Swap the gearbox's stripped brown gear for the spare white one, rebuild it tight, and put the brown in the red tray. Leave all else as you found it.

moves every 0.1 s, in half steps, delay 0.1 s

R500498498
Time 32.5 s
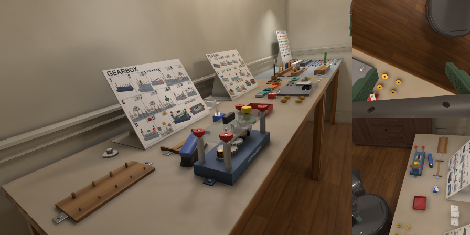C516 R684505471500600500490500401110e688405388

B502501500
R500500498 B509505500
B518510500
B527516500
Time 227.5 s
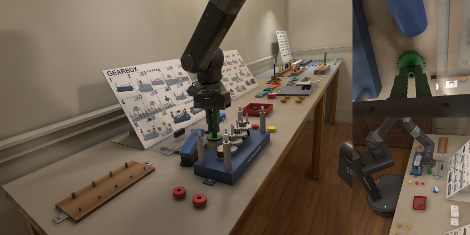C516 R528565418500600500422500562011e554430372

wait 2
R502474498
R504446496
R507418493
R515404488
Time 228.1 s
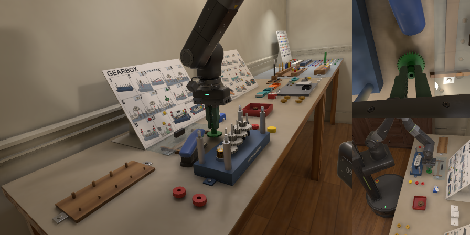C516 R528560418500600500422500562010e556427369

R526400479
R539408468
R553428454
R567448445
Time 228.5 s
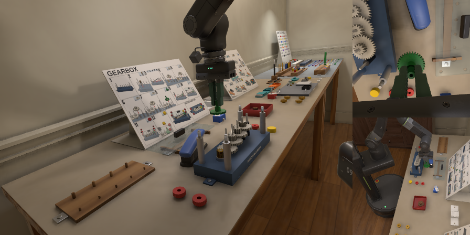C516 R533540414500600500422500562010e569415358

R570474442
R565498447
R544522463
R524534479
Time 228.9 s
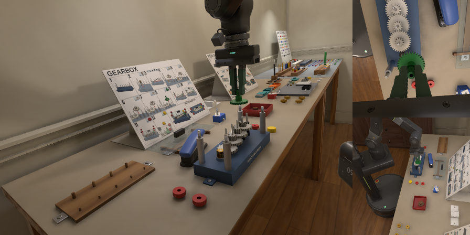C516 R547534402500600500422500562010e581408348

R509526491
hold
hold
hold
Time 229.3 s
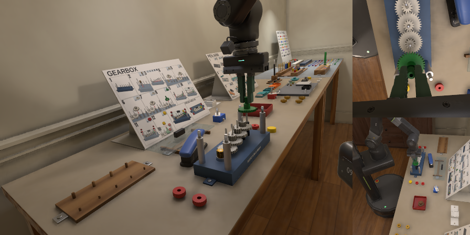C516 R551539400500600500422500562010e580408349

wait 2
R500500500
hold
R500500498
hold
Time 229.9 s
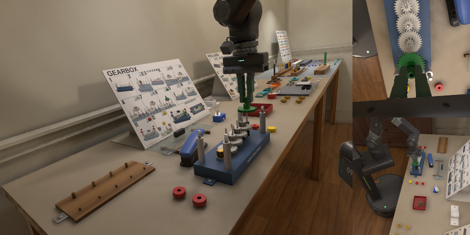C516 R550539400500600500422500562010e580408349

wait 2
R500500498
R500504498
R500508498
R500510498
R500510498
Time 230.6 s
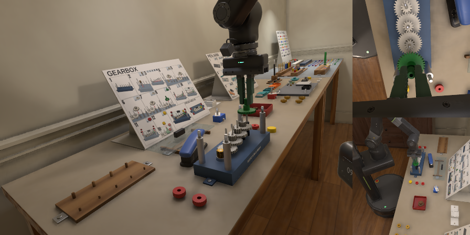C516 R550540400500600500422500562010e579409350

R502510498
R502510498
R502510498
R500510498
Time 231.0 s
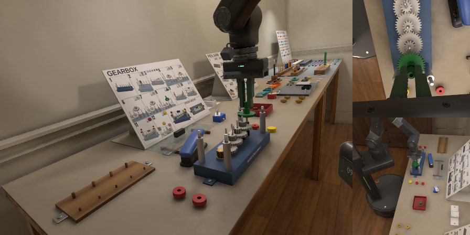C516 R550543400500600500422500562010e577410351

R500510500
R502510498
R502510498
R502512498
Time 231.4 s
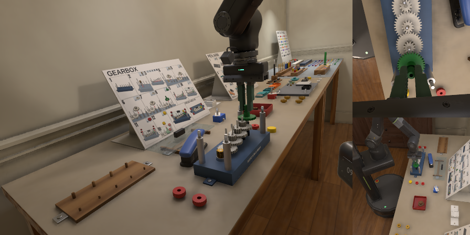C516 R550545400500600500422500562010e576411352

R500512498
R500508498
R500504498
R502502498500500500515
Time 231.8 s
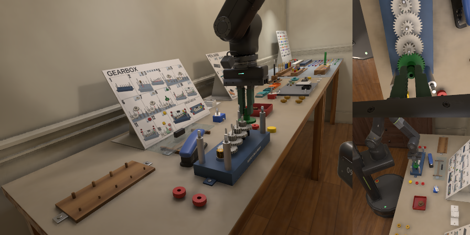C516 R550547400500600500422500562010e574412354

hold
hold
hold
hold
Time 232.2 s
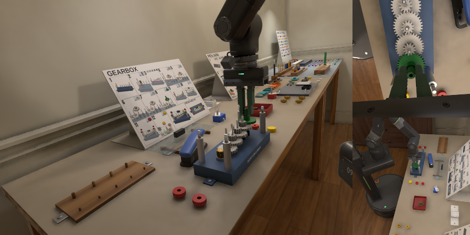C516 R550548400500600500422500562023e574412354

hold
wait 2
R500476500
R498456500
R490458503
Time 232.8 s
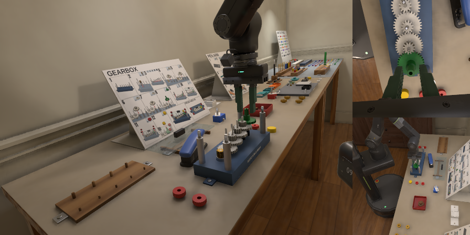C516 R550545400500600500422500562025e575411353

R477474509500498500505
R452496521
R431512531
R420522539
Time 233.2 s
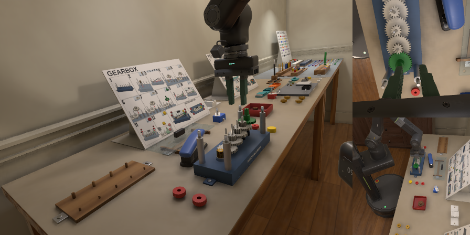C516 R543541403500600500421500562025e575411352

R416526539502502500497
R416528539
R416526539500500502500
R416526539
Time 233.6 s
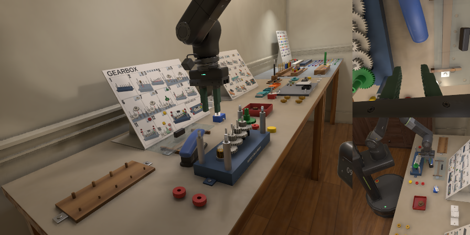C516 R524547412501600500422501562030e562419359

R416526539
R417530537
R423532534
R442536526
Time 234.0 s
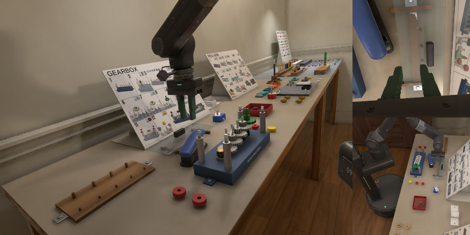C516 R506553421500600499422501562028e550430366

R465534516
R485520506
hold
hold
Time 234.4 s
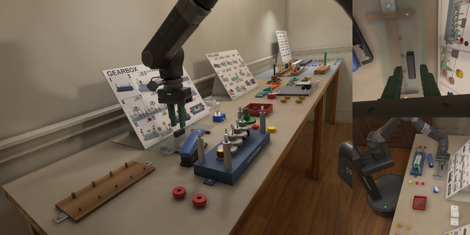C516 R499559424500600500422500562028e543438370

hold
R502498500
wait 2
R504498498
hold
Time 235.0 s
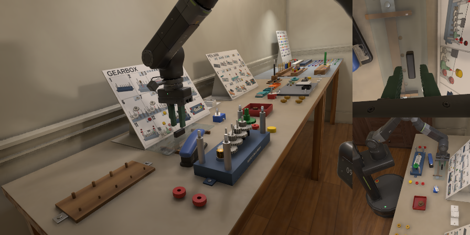C516 R499559424500600500422500562028e543438370

hold
hold
R502516500
R502532498
R502534498
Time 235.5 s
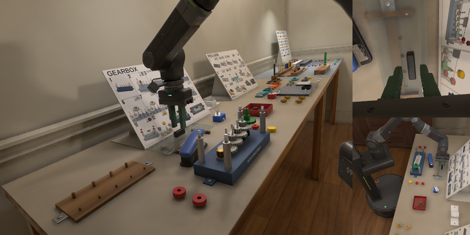C516 R499562424500600500422500562028e543439371

R502524498
R502512498
R502504498
hold
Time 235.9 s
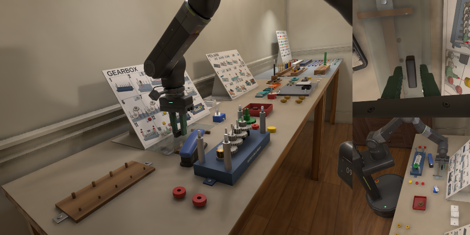C516 R499566424500600500422500562028e541442372

R502498498500500500478
hold
hold
hold
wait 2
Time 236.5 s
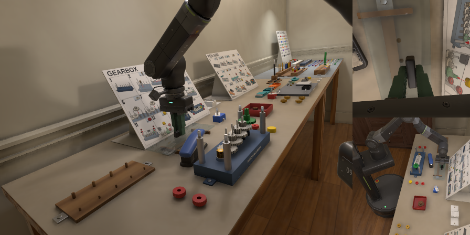C516 R499566424500600500422500562013e541442372

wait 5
R500498498
hold
hold
hold
R502474498
R502446498
R502420498
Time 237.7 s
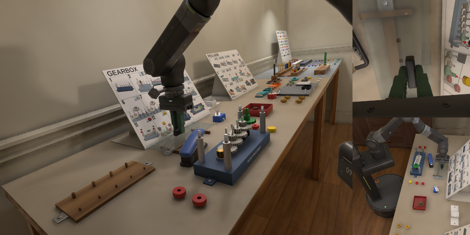C516 R499563424500600500422500562013e541441372

R505410493
R518418480
R532434464
R551452446
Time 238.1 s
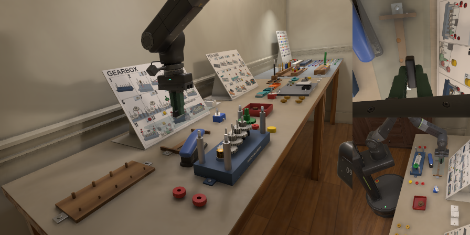C516 R502546421500600500422500562013e548432366

R563462431
R570470424
R572474422
R572476422
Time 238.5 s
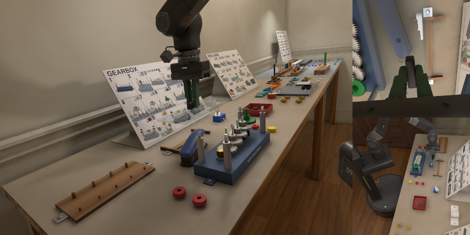C516 R515539407499600500422499562013e559419356

R570476422
R571484426
R565496431
R545514451
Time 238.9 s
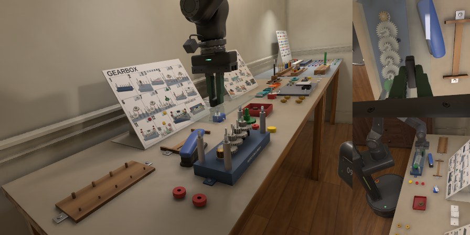C516 R530535391499600500422499562013e572410345

R525526471
R511520489
hold
hold
